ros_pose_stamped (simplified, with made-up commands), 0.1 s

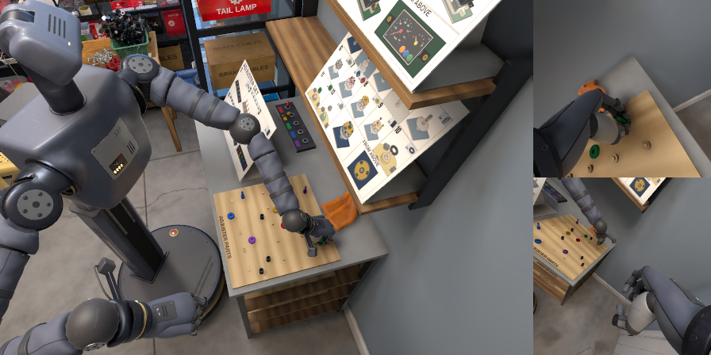R 441 -300 352, 0 0 -100, 76 64 0, 11, tips 17 28 107, 17 66 108, 6 43 74, -10 40 66, -21 39 60. L 681 114 28, 0 0 -100, -80 -60 0, 4, tips 16 -37 124, 24 -57 125, 6 -54 125, -10 -40 62, -21 -39 56. Base. Camera 662 -400 1082, -19 55 -81, 95 31 -1
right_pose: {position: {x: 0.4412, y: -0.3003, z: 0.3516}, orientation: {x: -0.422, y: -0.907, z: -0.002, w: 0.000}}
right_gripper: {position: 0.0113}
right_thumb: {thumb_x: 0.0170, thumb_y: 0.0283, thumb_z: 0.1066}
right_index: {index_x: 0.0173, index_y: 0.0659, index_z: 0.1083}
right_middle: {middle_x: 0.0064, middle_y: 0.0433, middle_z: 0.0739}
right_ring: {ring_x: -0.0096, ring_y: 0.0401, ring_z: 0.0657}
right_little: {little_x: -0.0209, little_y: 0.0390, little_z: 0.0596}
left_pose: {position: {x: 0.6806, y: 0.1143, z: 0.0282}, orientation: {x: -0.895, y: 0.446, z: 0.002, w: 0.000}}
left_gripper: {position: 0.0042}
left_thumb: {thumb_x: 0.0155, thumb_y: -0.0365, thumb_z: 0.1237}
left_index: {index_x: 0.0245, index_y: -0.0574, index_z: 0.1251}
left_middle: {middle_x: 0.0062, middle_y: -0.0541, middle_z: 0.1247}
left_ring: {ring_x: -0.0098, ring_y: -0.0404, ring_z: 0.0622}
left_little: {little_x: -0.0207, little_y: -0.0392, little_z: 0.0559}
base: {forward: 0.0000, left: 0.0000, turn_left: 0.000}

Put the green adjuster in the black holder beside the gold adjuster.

right_gripper: {position: 0.0116}
right_thumb: {thumb_x: 0.0170, thumb_y: 0.0284, thumb_z: 0.1066}
right_index: {index_x: 0.0171, index_y: 0.0658, index_z: 0.1082}
right_middle: {middle_x: 0.0064, middle_y: 0.0434, middle_z: 0.0731}
right_ring: {ring_x: -0.0096, ring_y: 0.0400, ring_z: 0.0657}
right_little: {little_x: -0.0213, little_y: 0.0391, little_z: 0.0589}
left_pose: {position: {x: 0.6808, y: 0.1140, z: 0.0281}, orientation: {x: -0.895, y: 0.446, z: 0.002, w: 0.000}}
left_gripper: {position: 0.0000}
left_thumb: {thumb_x: 0.0163, thumb_y: -0.0463, thumb_z: 0.1205}
left_index: {index_x: 0.0230, index_y: -0.0518, index_z: 0.1235}
left_middle: {middle_x: 0.0061, middle_y: -0.0497, middle_z: 0.1228}
left_ring: {ring_x: -0.0098, ring_y: -0.0404, ring_z: 0.0592}
left_little: {little_x: -0.0206, little_y: -0.0392, little_z: 0.0540}
base: {forward: 0.0001, left: 0.0000, turn_left: 0.000}
